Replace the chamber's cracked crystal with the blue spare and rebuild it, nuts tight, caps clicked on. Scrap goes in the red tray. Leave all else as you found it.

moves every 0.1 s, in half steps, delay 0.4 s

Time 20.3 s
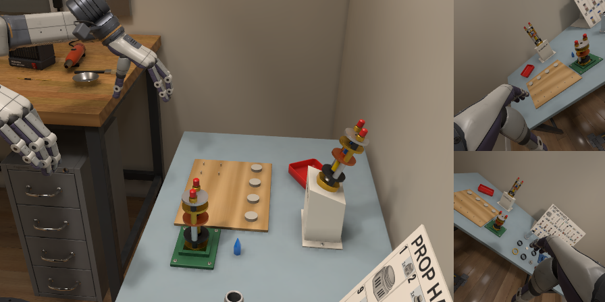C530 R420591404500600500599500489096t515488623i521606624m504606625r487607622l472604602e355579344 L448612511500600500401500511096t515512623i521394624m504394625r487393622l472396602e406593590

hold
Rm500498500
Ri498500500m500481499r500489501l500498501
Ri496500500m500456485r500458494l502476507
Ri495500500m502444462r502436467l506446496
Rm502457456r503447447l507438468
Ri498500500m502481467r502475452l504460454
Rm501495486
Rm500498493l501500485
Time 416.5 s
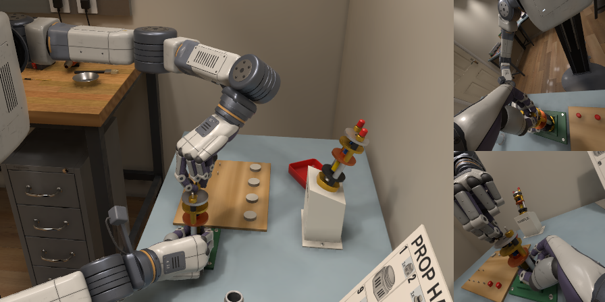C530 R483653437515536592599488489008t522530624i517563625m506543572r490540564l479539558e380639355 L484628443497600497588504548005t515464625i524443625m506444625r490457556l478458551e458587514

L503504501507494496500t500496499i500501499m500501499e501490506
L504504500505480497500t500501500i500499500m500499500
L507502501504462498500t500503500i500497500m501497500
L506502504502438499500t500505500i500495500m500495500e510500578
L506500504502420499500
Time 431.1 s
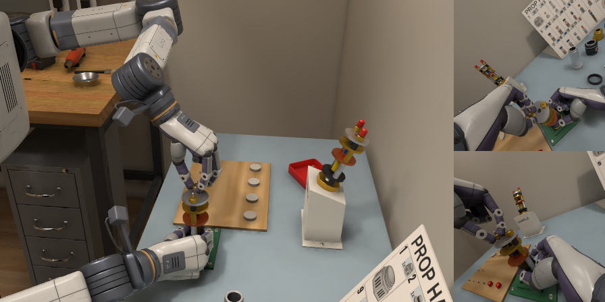C530 R483653437515536592599488488008t522530624i517563625m506543572r490540564l479539558e380638355 L483628443502600499411502545005t515463624i524444625m506442625r490460560l479460554e459574538

L508504498499586503500
L508504498499586503500t500488496r499499499l500499499e504540487
L508504498499590503500e508540467
L508504498501596502500e508532444
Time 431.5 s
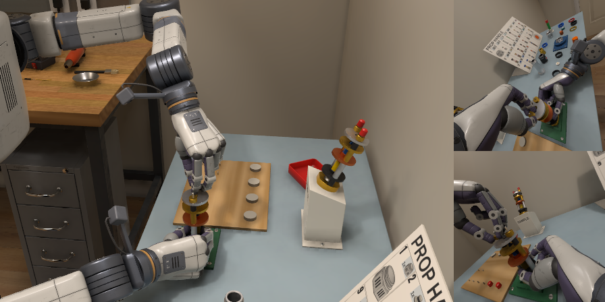C530 R483653437515536592599488488008t522530624i517563625m506543572r490540564l479539558e380638355 L483628443502600499458502591005t515463624i524443626m506442625r490459557l479459552e459580548

L508504498501602502500r500498499
L507502496501604502500
L505502497499596503500
L505502497499584503500
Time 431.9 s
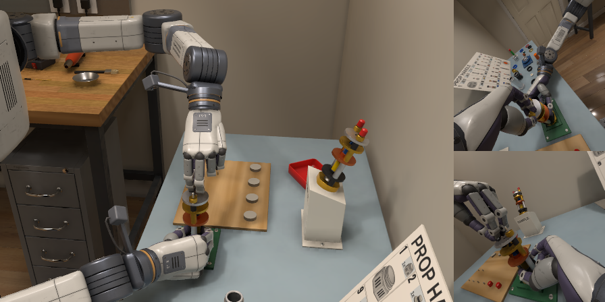C530 R483653437515536592599488488008t522531624i517563625m506543572r490540564l479539558e380638355 L483628444500600499517501598005t515463624i524444625m506442625r490458556l478458551e460587542

L505502497501566502500e491484412
L503502496503550501500
L503502496503530501500
L504502498501514502500
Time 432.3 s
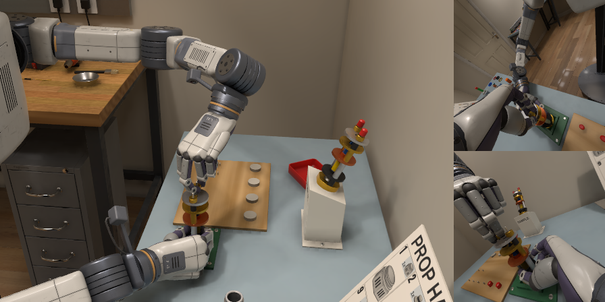C530 R483653437515536592599488488008t522530624i517563625m506543572r490540564l479539558e380638355 L484628443499600498574502568005t515463624i524443625m506442625r490457556l478458551e460590524

L504502498
Lt499489496
Lt499492498i499506498m500504499
hold
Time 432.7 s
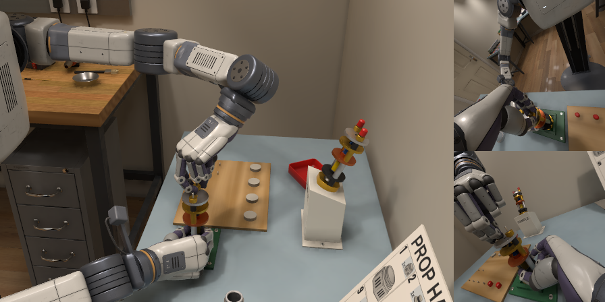C530 R483653437515536592599488488008t522530624i517563625m506543572r490540564l479539558e380638355 L484628443499600499588502548005t515463624i524444625m506442625r490457556l478458551e458588514

Lt500495498i499503499m500502499e502492499
L505502497501498502500t500498500i499500500m500500499
L505502497501490502500t500501500i500498500m500498500
L504500498500474500500t500503500i500496500m500496500e509494536
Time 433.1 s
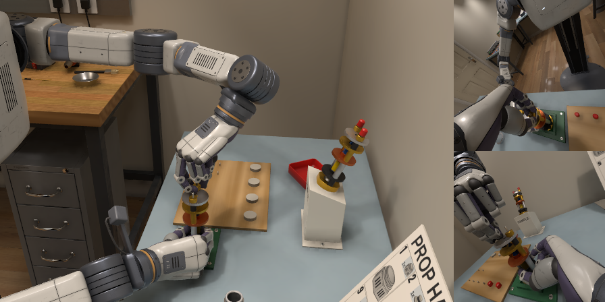C530 R483653437515536592599488488008t522530624i517563625m506543572r490540564l479539558e380638355 L484628443498600499588502548006t514464625i524444625m506442625r490457556l478458551e458588514

L504500500500456500500t500503499i500496500m500496500
L503500501500434500500m500498500
L503502501500416500500e509500601
L503500501498400501500i500499500r500502504l500501504e500482614
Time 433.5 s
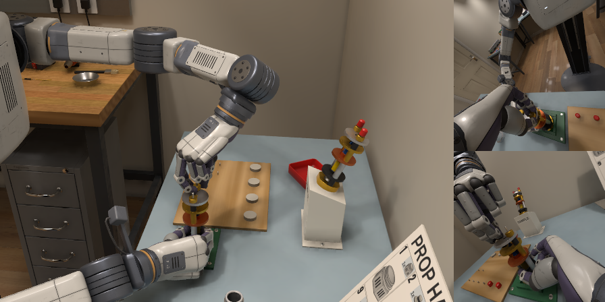C530 R483653437515536592599488488008t522530624i517563625m506543572r490540564l479539558e380638355 L484628443498600499584502554010t514466625i524442626m506440625r490457556l478458551e459587516

L503500501498394501500t501501500l500501503
L504502500498400501500r500501503
L503502496498406501500m500499500r500500502l500500502e488436551
L503502496498412501500r500500502
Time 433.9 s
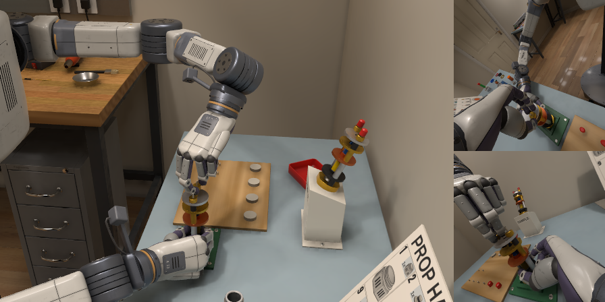C530 R483653437515536592599488488008t522530624i517563625m506543572r490540564l479539558e380638355 L483628443499600499544501590014t514468624i524439626m507439625r490457556l478459551e460585535

L501500497498420501500l501502503
L502502499498420501500r500500502l501502503
L504504498499418503500r500500502l501501503e495466482
L503504496501412502500r500500502e507512474
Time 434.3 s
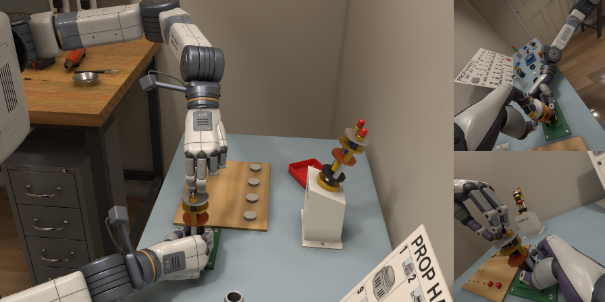C530 R483653437515536592599488488008t522530624i517563625m506543572r490540564l479539558e380638355 L483628443500600498487502599015t515469624i524438626m506438625r490459560l478459555e459577546

L504504495500404500500r500500502l500500502
L504502495500396500500r500500502
L504500495500392500500
L504502495500388500500r500501501
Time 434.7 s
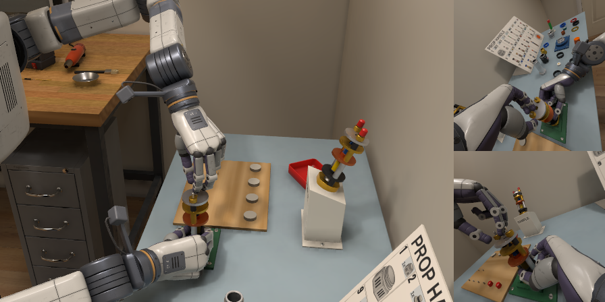C530 R483653437515536592599488488008t522530624i517563625m506543572r490540564l479539558e380638355 L483628443501600499431502572015t515469624i524438626m506438625r490459563l479461558e457567544

L505504497500390500500r500501501
L505506497501398502500
L504506498503412501500t500496500i500506499m500505500e493532416
L503506496504432503500i500506499
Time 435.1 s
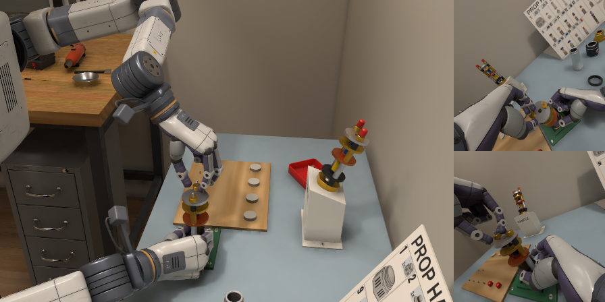C530 R483653437515536592599488488008t522530624i517563625m506543572r490540564l479539558e380638355 L483628443502600498400502508015t515469624i524438626m506438625r490459565l478461560e458566528

L502508499501456502500i500505500m500505500
L504506498501478502500t500497500m499500500
L502506499501500502500t500497499i499501500m500502499
L502506499501518502500t501493498i499503498m500504498r500500498l501499498
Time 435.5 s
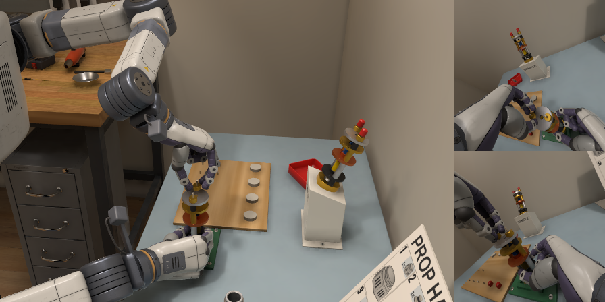C530 R483653437515536592599488488008t522530624i517563625m506543572r490540564l479539558e380638355 L483628443503600500413503450009t515466624i524442625m506441625r490460566l478461560e456570512

L504504500500538500500m500505498r500500497
L504504500500556500500t501493498i499505498l501499497e512504554
L504504500500572500500t500495499i499504499r500500497
L504504500501588502500t500494498r500500497l500500498e514514585
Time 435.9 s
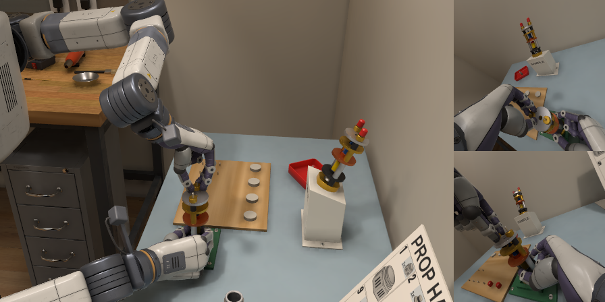C530 R483653437515536592599488488008t522530624i517563625m506543572r490540564l479539558e380638355 L483628443502600501416502446007t515464624i524443626m506441625r490460565l479461559e456571511

L505502502501600502500l500500498
L505504502498604501500t500493498r500500497l500500498
L505504502498604501500t500492497i499505498l500499498
L505504502500604500500t500491497m500504498r500499497l500499498e496516581
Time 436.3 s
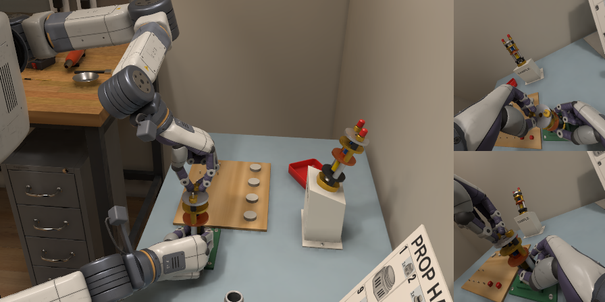C530 R483653437515536592599488488008t522530624i517563625m506543572r490540564l479539558e380638355 L483628443502600500401502490006t516464624i524443625m506443625r490460562l479460556e459572523

L504504500500602500500i499506498l500499498
L504502500498594501500l500499498
L506504499499588503500t499491497r499499498l500499498
L507504501501588502500
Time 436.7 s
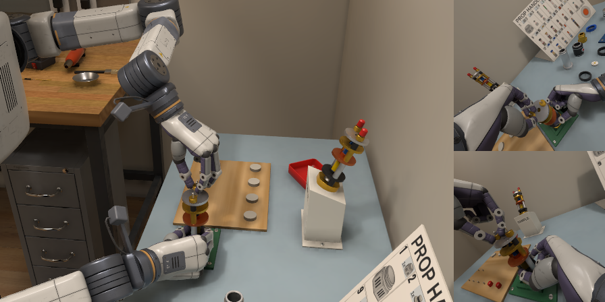C530 R483653437515536592599488488008t522530624i517563625m506543572r490540564l479539558e380638355 L483628443502600499418502558006t516464623i524443625m506443625r490459559l479459553e459576542

L506502499500588500500
L506504499500590500500
L506504499500596500500
L506504499500600500500e508526427
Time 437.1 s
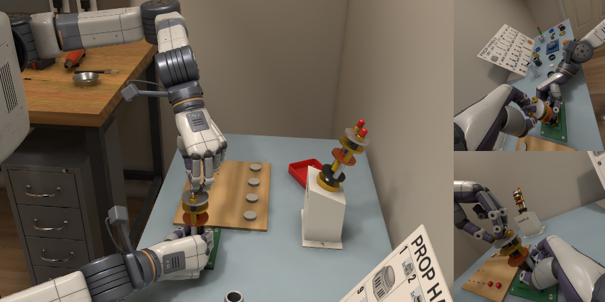C530 R483653437515536592599488488008t522530624i517563625m506543572r490540564l479539558e380638355 L483628443500600498468502595005t515464623i524443625m506443625r490458556l478458551e459582548

L506504499500604500500e504506411
L505502497500600500500
L505502497500586500500
L504502498500570500500
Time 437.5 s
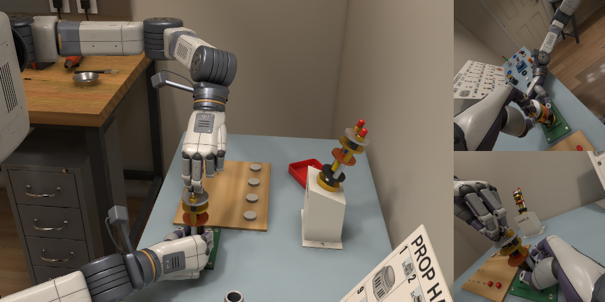C530 R483653437515536592599488488008t522530624i517563625m506543572r490540564l479539558e380638355 L483628443499600498531502595005t515464623i524443625m506443625r490458556l478458551e460590539

L504502498500552500500e491484433
L504502498502534499500
L504502500502516499500
hold
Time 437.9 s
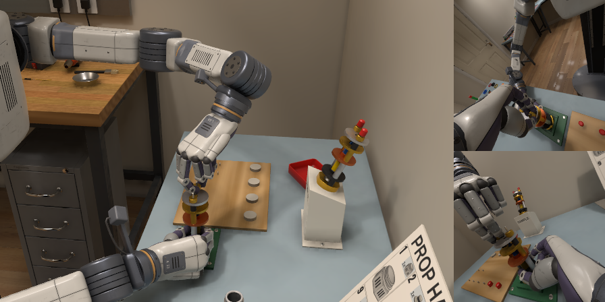C530 R483653437515536592599488488008t522530624i517563625m506543572r490540564l479539558e380638355 L484628443498600498579503561006t515464623i524444625m506443625r490458556l478458551e459589520

hold
L504502498502496499500t500493498i499503499m500502499r500499500e504490503
L505502497502492499500t500498500i500501500m500501500e503490510
L506500499500480500500t500501500i500499500m500499500r500501500e506494529
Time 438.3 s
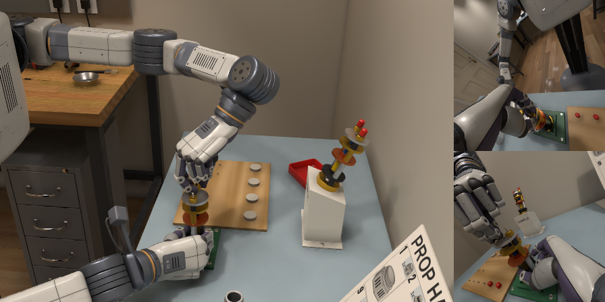C530 R483653437515536592599488488008t522530624i517563625m506543572r490540564l479539558e380638355 L484628443498600499588502547006t515464624i524444625m506443625r490458556l478458551e458588514

L506500499500462500500t500503500i500497500m500497500r500501500
L507498501500440500500
L504498500500422500500e508498599
L503500501498404501500t500499500
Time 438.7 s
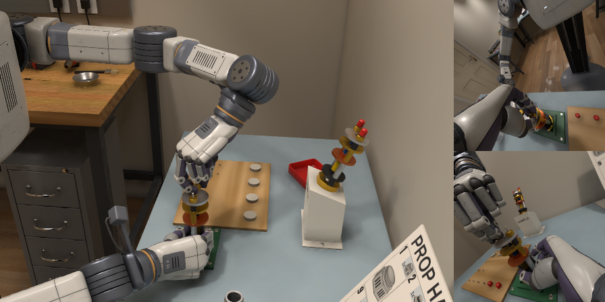C530 R483653437515536592599488488008t522530624i517563625m506543572r490540564l479539558e380638355 L484628443498600499585502553008t515465624i524443625m506442625r490458556l478458551e459586516

L503502501498394501500t500499500e495470610
L503502501498396501500
L502502499498406501500
L503502496498412501500e487428536
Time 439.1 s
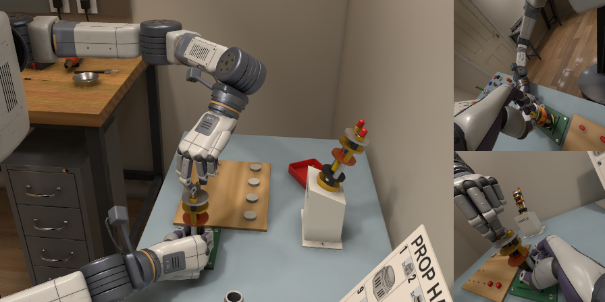C530 R483653437515536592599488488008t522530624i517563625m506543572r490540564l479539558e380638355 L484628443499600499549501587012t515467624i524440625m506440625r490459556l478458551e460586533

L504504498498418501500
L504502498500420500500
L502504499501420502500i500499500m500499500e492454484
L503502496500414500500e503500476
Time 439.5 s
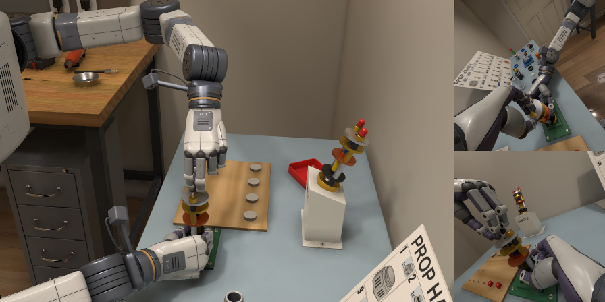C530 R483653437515536592599488488008t522530624i517563625m506543572r490540564l479539558e380638355 L483628443500600498491502600011t515467624i524440625m506440625r490459556l478458551e459579545

L503504496498408501500e510526463
L504502495498398501500
L504502495500392500500t500501500i500499500r500502502l500502504
L504502495502386499500m500499500r500501506l500501503e497482396
